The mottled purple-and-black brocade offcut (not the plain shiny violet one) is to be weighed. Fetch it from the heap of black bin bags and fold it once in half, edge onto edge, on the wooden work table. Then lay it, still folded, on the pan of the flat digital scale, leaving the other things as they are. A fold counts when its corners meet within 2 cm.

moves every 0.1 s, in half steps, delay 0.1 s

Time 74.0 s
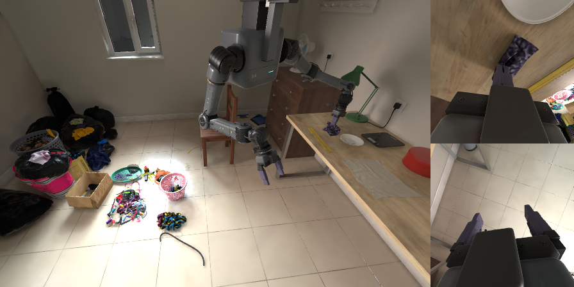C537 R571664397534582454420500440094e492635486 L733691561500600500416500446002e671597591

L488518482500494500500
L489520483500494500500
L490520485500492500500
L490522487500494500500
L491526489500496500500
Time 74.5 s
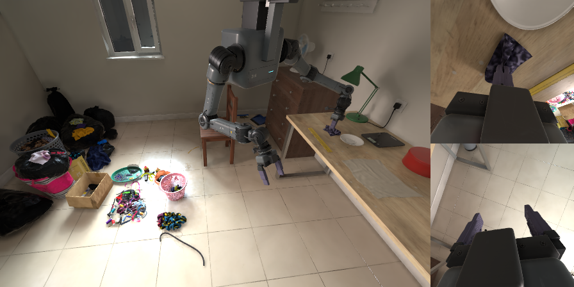C537 R571664397534582454420500440094e492635486 L730696557500600500420500441002e670601589

L494526494
L497522495500498500500
L498516497
L497510499
hold
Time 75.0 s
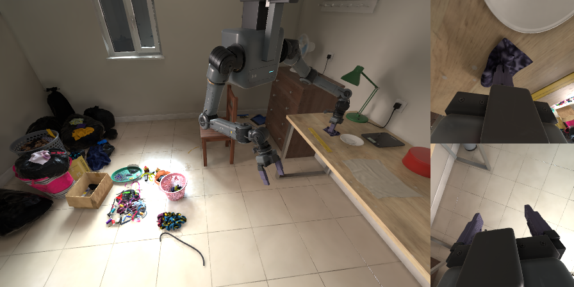C537 R571664396534582454420500440094e492635486 L729701556500600500420500439002e669603587

hold
hold
L500500500500500500533
hold
hold
hold
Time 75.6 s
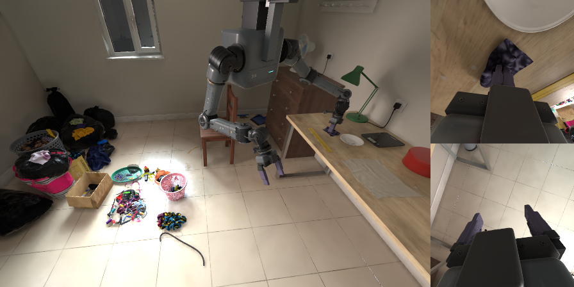C537 R571664397534582454420500440094e492635486 L729701556500600500420500439020e669603587

hold
hold
L500494500
L501482502
L504468503500500500485
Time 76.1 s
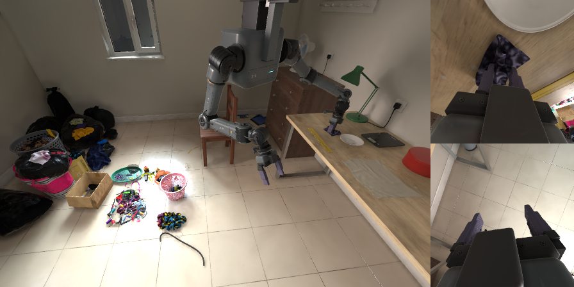C537 R571664396534582454420500440094e492635486 L729700556500600500421500439035e669603588

L505456502
L515454506
L528456514
L537462516
L533470514
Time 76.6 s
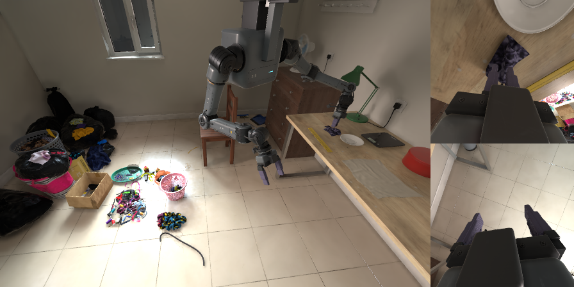C537 R571664397534582454420500440094e492635486 L735688558500600500420500439020e673597589

L521482509
hold
hold
L500500500
hold
L499506494500496500497
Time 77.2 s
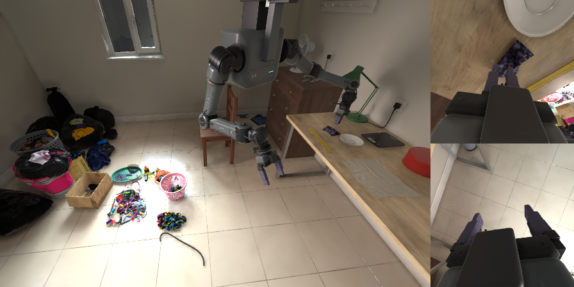C537 R571664397534582454420500440094e492635486 L738686560500600500421500439020e674595588

L494516481500490500500
L488528470498486501500
L489538467497484502500
L493542474498486501500
L496542489
